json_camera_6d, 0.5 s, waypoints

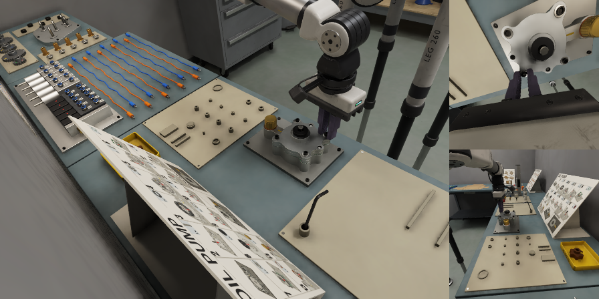R 230 -42 651, 13 69 71, -58 -52 62, 14. Base. Camera 527, -13 -69 -71
{"arm": {"position": [0.230, -0.042, 0.651], "rotation": [-0.803, 0.493, -0.336, -0.582, -0.525, 0.621], "gripper": 0.014}, "base": [0.000, 0.000, 0.000]}

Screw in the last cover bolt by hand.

{"arm": {"position": [0.230, -0.041, 0.651], "rotation": [0.129, 0.700, -0.703, -0.983, 0.182, 0.000], "gripper": 0.014}, "base": [0.000, 0.000, 0.000]}
